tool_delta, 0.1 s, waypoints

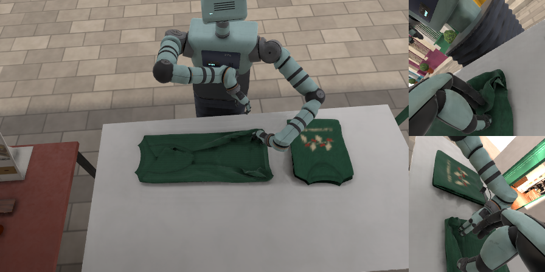R 145 1113 792, 1 100 0, 73 0 -68, 45, tips 13 10 104, 18 68 105, 4 68 105. L 237 1265 692, -9 99 11, 66 14 -74, 20, tips 13 -22 104, 17 -52 106, 4 -56 105. Base. Camera 1284, -3 87 50, 100 4 0

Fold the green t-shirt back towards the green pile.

R500501500500500500501t500500500m500500500 L500498501500500499490t500495500i500508499m500505500 B500500500
